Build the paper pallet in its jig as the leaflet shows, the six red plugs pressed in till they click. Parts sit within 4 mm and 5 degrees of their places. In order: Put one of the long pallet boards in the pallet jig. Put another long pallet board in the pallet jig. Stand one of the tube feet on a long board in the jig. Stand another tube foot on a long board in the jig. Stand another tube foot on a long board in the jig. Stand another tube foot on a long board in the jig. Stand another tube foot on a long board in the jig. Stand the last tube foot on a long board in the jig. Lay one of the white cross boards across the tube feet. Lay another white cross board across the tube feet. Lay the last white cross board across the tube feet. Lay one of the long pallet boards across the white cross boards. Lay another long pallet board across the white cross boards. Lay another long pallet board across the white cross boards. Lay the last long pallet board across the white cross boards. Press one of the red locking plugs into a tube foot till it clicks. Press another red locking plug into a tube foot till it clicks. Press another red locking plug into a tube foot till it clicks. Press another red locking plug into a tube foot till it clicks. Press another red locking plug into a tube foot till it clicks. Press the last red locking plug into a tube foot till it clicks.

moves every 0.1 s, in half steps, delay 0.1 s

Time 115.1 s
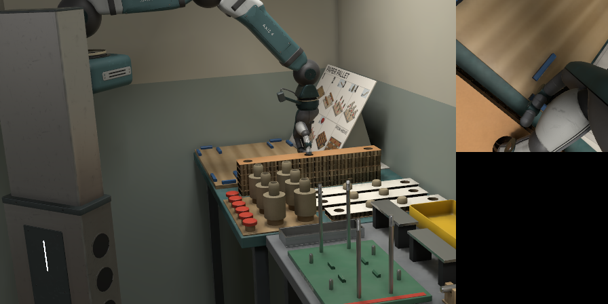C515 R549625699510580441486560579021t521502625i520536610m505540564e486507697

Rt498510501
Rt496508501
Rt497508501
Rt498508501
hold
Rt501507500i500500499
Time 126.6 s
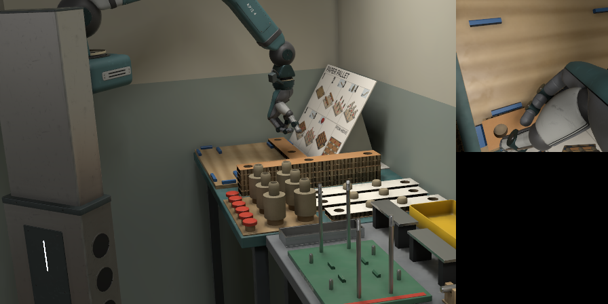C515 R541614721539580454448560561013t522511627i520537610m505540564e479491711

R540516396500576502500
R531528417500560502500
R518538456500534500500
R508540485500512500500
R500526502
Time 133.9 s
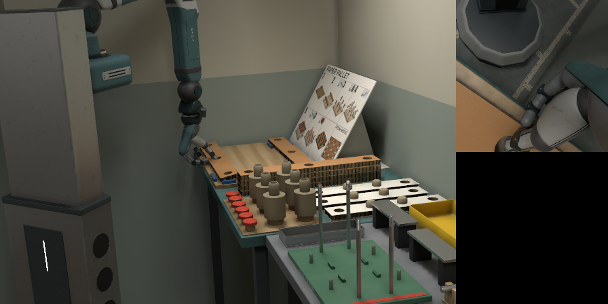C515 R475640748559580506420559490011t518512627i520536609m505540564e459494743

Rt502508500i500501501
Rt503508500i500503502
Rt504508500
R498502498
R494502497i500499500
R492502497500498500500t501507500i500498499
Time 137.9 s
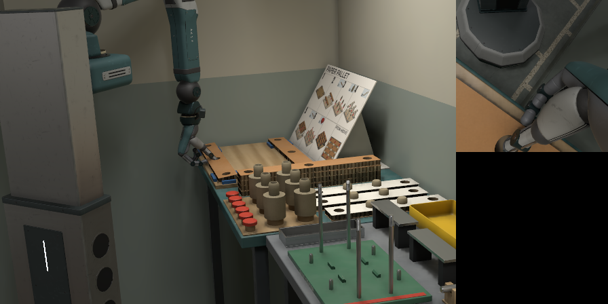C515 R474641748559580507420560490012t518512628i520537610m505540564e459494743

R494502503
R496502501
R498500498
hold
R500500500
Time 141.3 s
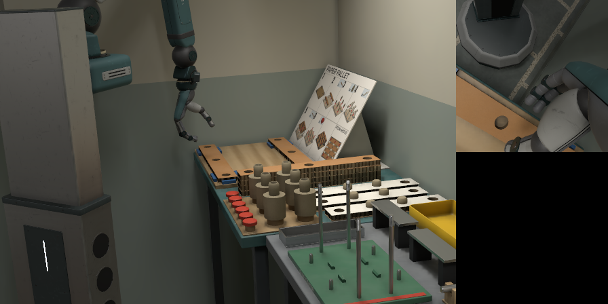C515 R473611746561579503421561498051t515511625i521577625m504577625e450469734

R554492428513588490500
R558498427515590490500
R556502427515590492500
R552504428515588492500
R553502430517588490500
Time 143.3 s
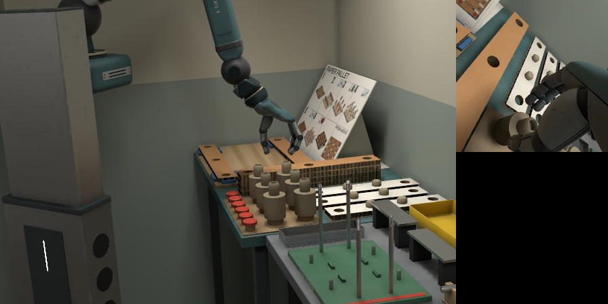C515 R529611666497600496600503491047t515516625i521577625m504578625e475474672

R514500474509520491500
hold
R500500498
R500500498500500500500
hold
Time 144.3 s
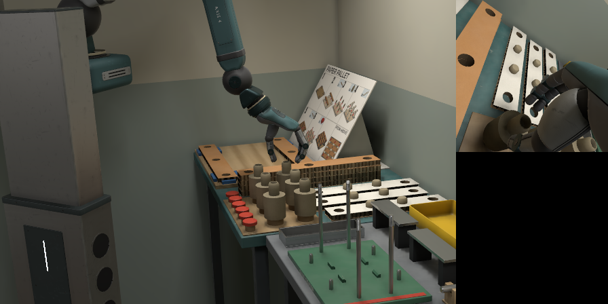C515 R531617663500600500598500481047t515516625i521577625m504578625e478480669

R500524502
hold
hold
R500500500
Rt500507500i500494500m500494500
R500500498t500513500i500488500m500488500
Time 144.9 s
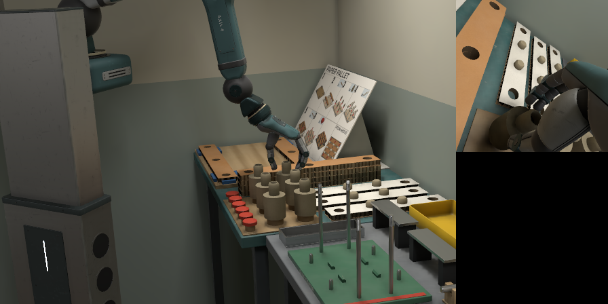C515 R531620664500600500598500481047t515516625i521577625m504578625e479483669

Rt500513500i500488500m500488500
R500500498t500512500i500488500m500488500
Rt500502500i500498500m500499500
Rt501507498i500495499m500498499
Rt501515495i500492497m500496498
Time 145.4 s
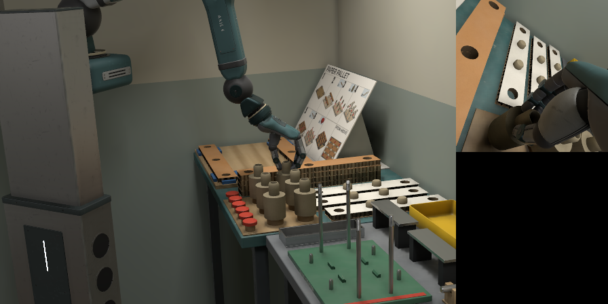C515 R531620663500600500598500481020t515529625i521563626m504565626e479483669

R498496498t501518494i500489496m500493497
R500472498t500510497i500493498m500495498
R501442504t500510497i499492498m500493498
R502418531500494500500
R502414563500486500500m500494498
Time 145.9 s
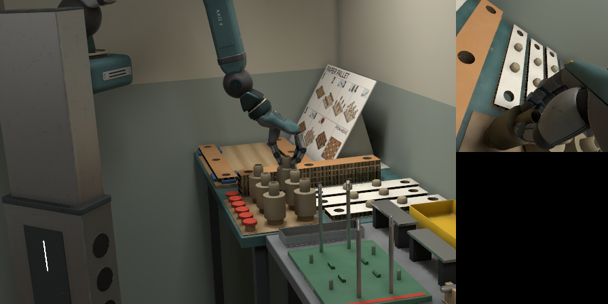C515 R531612664501600500598500482017t515531624i521561625m504564625e475474671

R501440601500478500500t501513496
R501474629500472502500t501515495i500492497m500494498
R503496646500468502500t501517495i500490497m501493498
R507500650500468500500t501517494i499490496
R507500652500468500500m501492497
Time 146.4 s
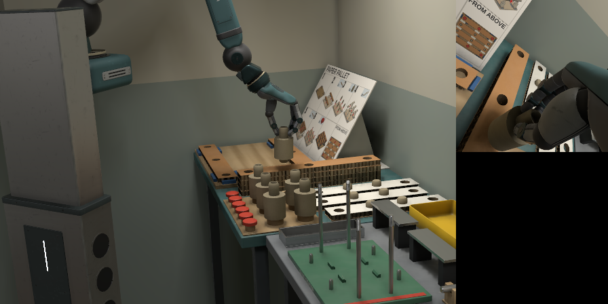C515 R532602693500600500600500505016t515532624i522561625m504564625e471468688

R505500652502468500500
R502500654502470500500
R500502653502470500500
R498500653502470500500
R499500651502472498500
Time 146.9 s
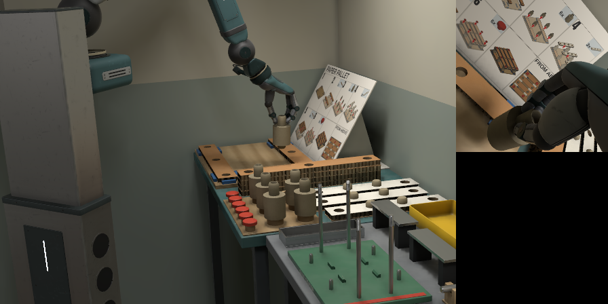C515 R533602730500600499595500532016t515532624i520561625m504564625e470471707

R501500651502474498500
R503498652502474500500
R503498652500476500500
R502498654502478500500
R502500654502478500500
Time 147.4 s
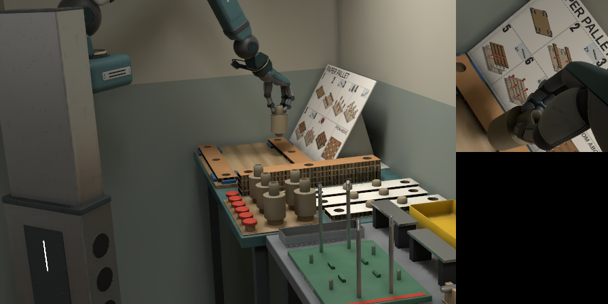C515 R534602768500600499585500553016t515532624i520561625m504564625e467479724

R501504649502480500500
R501518633502482498500
R502534609502486498500
R502546565
R501546526
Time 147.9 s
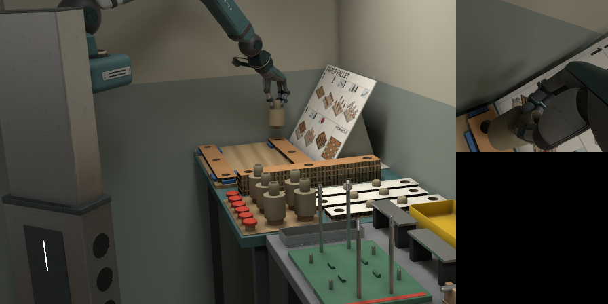C515 R535606801500600499576501565016t515532624i520561624m504564625e465496737

R502530502
R500512498t499510497i500494498m500494497
R500502502
hold
Rt500511497
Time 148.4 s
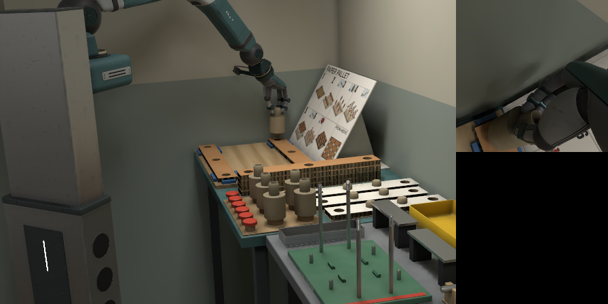C515 R535612802500600500576500565016t515531624i521560624m504564625e466500738

R500506500
R500514498
R500522498
R500526500
R500524500
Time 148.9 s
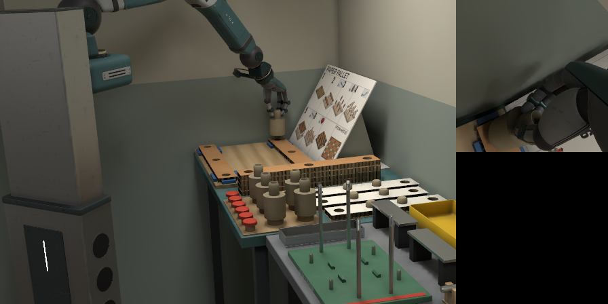C515 R535615802500600500576500565017t515531624i521560624m504564625e467503738

R500520498
R500510498
R500504500
hold
hold
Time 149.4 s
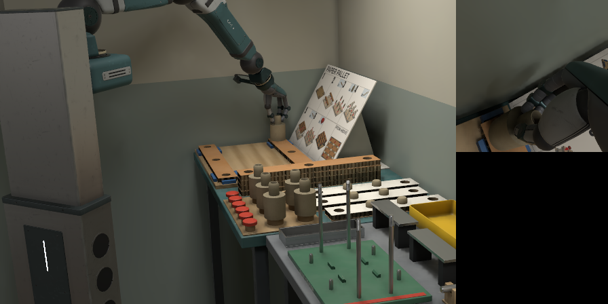C515 R535619802500600500576500565017t515531624i521560624m504564625e467505738

R498502500t500509498i500496499m500496499
Rt500503500i500499500m500499500
Rt500499500i500501500m500501500
R502496498t500497500i500503500m500503500
R502474498t500495500i500505500m500505500
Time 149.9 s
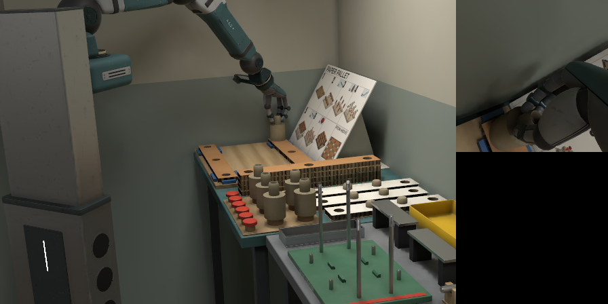C515 R534619802500600500576500565018t515530624i521561625m504565625e467505739

R501452490t500486500i500516501m500514500
R494448451500504500500t500488500i500514501m500511500
R488462406500510500500
R483480379500514500500
R481494368500516502500
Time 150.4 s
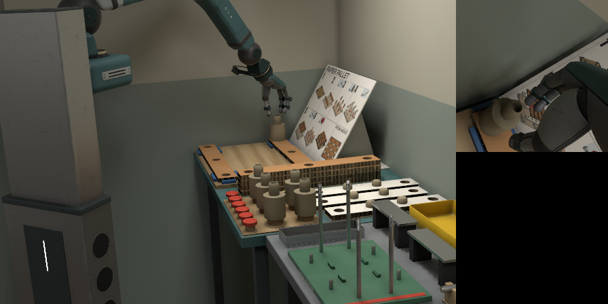C515 R534610792501600500578499562046t515517624i521577626m504578625e466492734

R477502366498518502500
R475504366498518502500
R478504362500520502500
R480502360500522502500
R480502362500522500500
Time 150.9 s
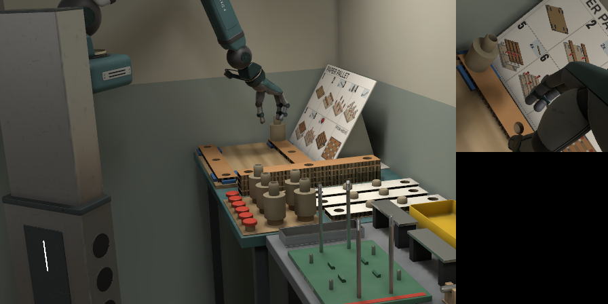C515 R527609759500600500587499549047t515515624i521577626m504578625e469479721

R479502364498524500500
R481502362498526502500
R486502361498528502500
R486502361500528500500
R486502361500530500500
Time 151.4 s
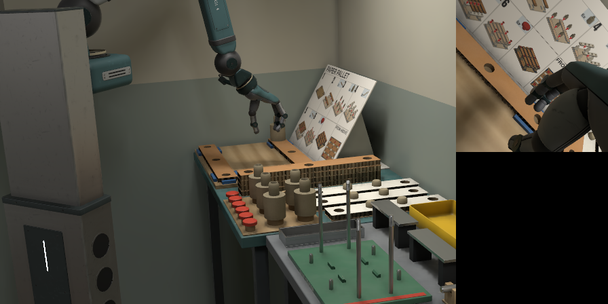C515 R522609721500600501596500526047t515515624i521577626m504578625e472472701

R484500361498530500500
R482502359498532500500
R480504356498534502500
R481506354498534502500
R480504360498534500500
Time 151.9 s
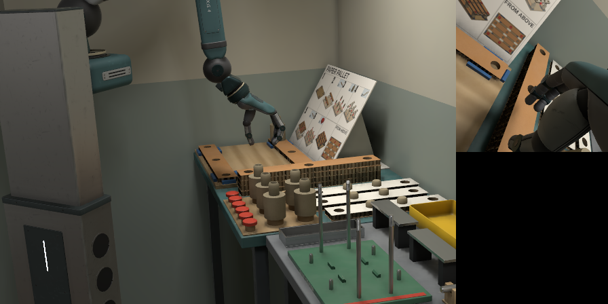C515 R517610686500600501600500498047t515515624i521577626m504578625e473470680

R482504371498532500500
R485504395498524500500
R488502422498518500500
R492502455
hold
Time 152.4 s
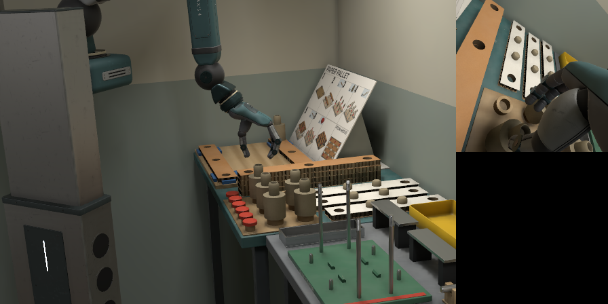C515 R513611660501600500597499476047t515515624i521577626m504578625e472471666

R499500494
hold
hold
hold
R500518500
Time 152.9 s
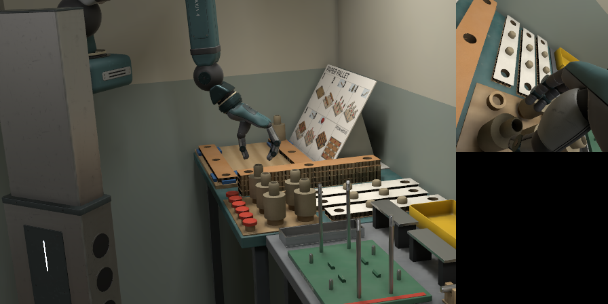C515 R513611659500600499597499476047t515515624i521577626m504578625e471471666

R498538502
R500546502
R500540502
R500524500
hold
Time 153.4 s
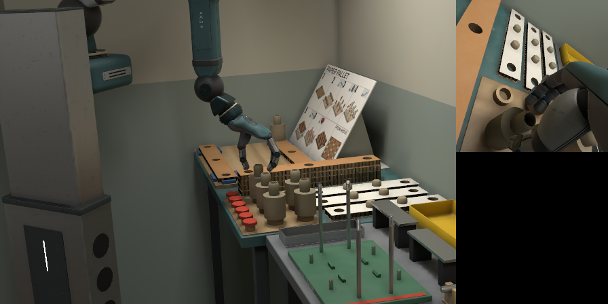C515 R513619659500600500597500476047t515515624i521577626m504578625e476478665

hold
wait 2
R500502502t501507500i500494500m501495500
Rt501513500i500488500m501488500
Ri500487500
R500502500t500511500i500488500m500488500
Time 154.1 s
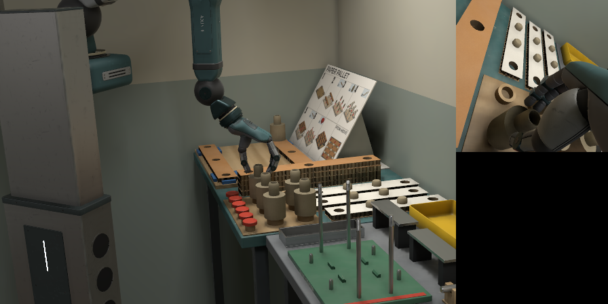C515 R513620660500600500597499476031t515524624i521569626m504570625e477480665

Rt500508500i500494500m500495500
Rt500503500i500496499m500495500
R498494500t500503499i500496499m500499500
R498470500t501510496i499491497m500497498
R498442504t501518494i499488496m500495497
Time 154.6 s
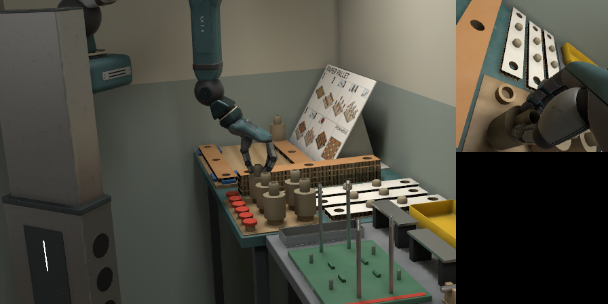C515 R513620660500600500597499476019t515528625i521562626m504564626e477480665

R492418527500494500500t501519494i499488496
R484414558500486502500i499487496m500493498
R473442597500476502500
R466478625502470500500
R460496636502466500500t502518494
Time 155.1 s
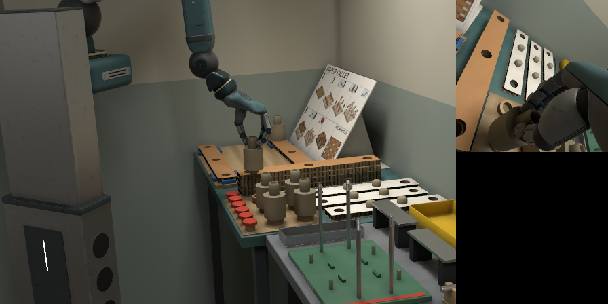C515 R509603670500600499599500485017t515530624i521560626m504563625e467463673

R458498640500462500500
R455498643500460500500
R457498646502458500500
R460500650502458500500
R462502650502458500500
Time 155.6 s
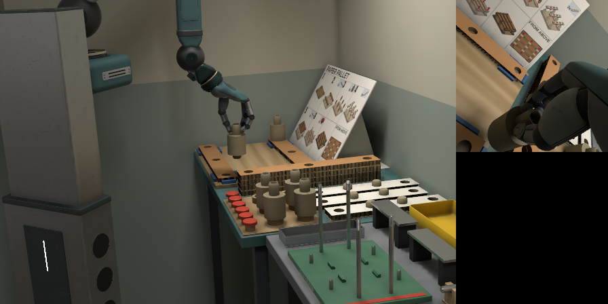C515 R499602705500600499598500519017t515530624i521560626m504563625e465461695

R460502650502458500500
R457502648502458500500
R455502645502460500500
R457504646502462500500
R457502648502464502500
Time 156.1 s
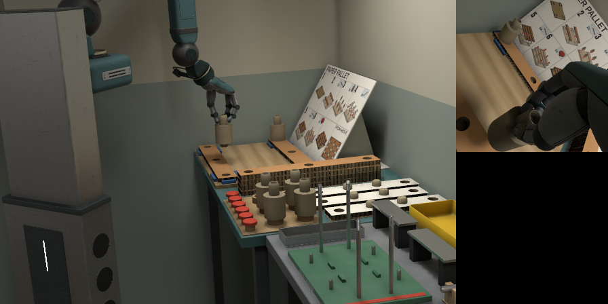C515 R488602744501600500583500556016t515530624i521560626m504563625e455462720

R455500647502466502500
R455502647502468500500
R455508643502470500500
R462522626500474500500
R469534601500480500500
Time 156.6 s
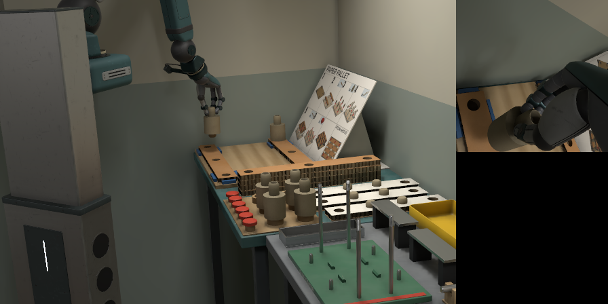C515 R479603776500600500565500576016t515530624i521560626m504563625e447466734

R478544562502488500500
R486544526
R493530505
hold
hold
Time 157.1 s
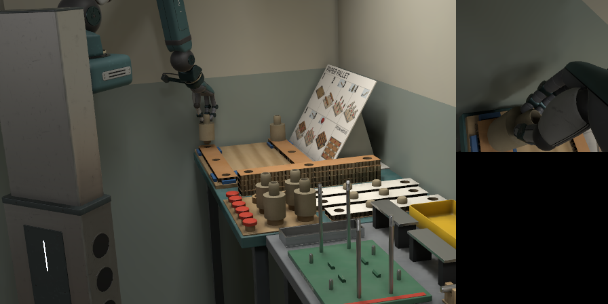C515 R475612790500600500558500582016t515530624i521560626m504563625e446475743

hold
R499506504
R501514506
R501520506
R502520502
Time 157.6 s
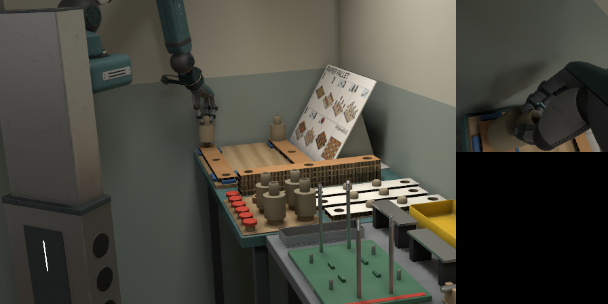C515 R474614791500600500558500582016t515530624i521560626m504563625e446477744

R502522500
R502520500
R500512500
hold
hold
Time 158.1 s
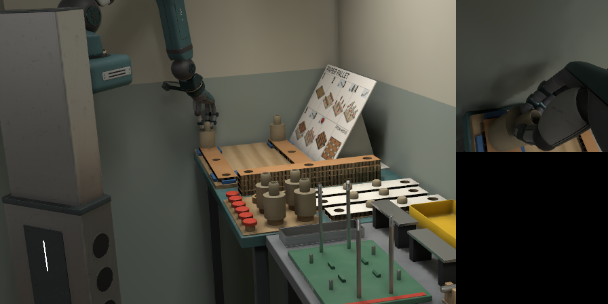C515 R475618791500600500558500582016t515530624i521560626m504563625e447481746

hold
R500502500t501509498i500494498m500497499
Rt499500500i500499500m500499500
R500502502t500498500i500502500m500502500
R500496502t500497500i500505500m500505500
R500474500t500491500i500515500m500511500
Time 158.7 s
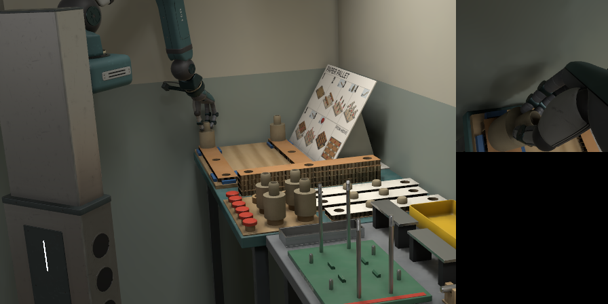C515 R475619791500600500558500582020t515527624i521561626m504564625e447481746

R503452492500502500500t500486500i500517500m500513500
R518450454500510500500t500489500i500512500
R532464411500518500500t500495500
R545482383500524500500
R551494373500528500500
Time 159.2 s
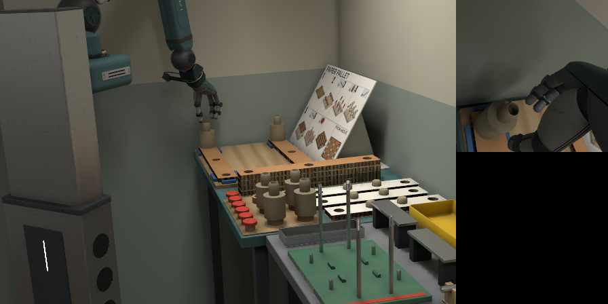C515 R479609779500600501565500576048t515515624i521578626m504578625e450471736

R553500370498532500500
R555502368498532500500
R558502366498534500500
R560502367498536500500
R560502367498536500500
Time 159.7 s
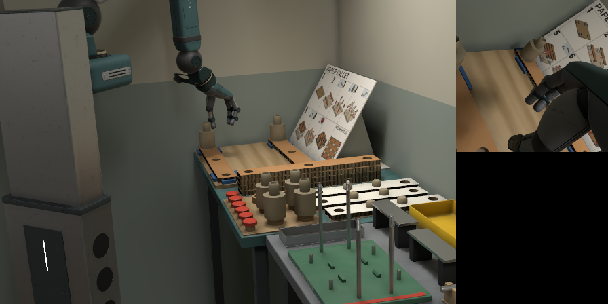C515 R492609747500600500584500555048t515515624i521578626m504578625e462469720

R560504367498536500500
R556504366498538500500
R554504366500538500500
R552504366498536500500
R552504366498536500500
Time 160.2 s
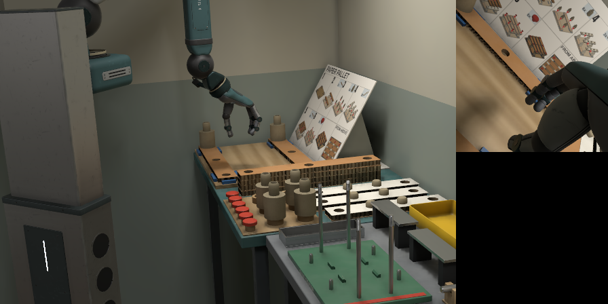C515 R506609715500600501597500525048t515515624i521578626m504578625e471469699

R552506366498534500500
R554506366498534498500
R554504366498532500500
R556504366500532500500
R558502366500530500500
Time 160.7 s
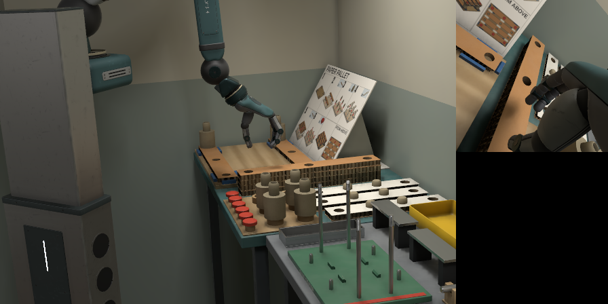C515 R518610685500600500600500498048t515515624i521578626m504578625e474471682

R558500366498528500500
R553500370498526500500
R546500377498522500500
R535500400498518498500
R526500427498512498500
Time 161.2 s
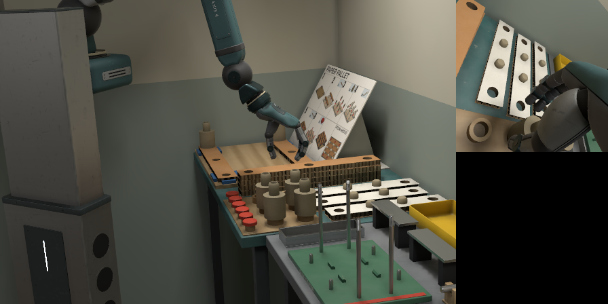C515 R533611651500600501596501472048t515515624i521578626m504578625e474476662

R513500461
R504500484
R499500496500500500500
hold
R500500498
